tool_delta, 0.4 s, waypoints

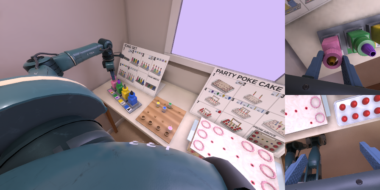R 451 240 -89, 0 100 0, 79 0 -62, 110. L -210 399 571, -1 100 0, 25 0 -97, 38. Base. Head 38 46. Camera 533, 0 72 69, 100 0 0

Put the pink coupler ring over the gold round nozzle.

R500499500 L500500508500500466496 B500500500 E499500
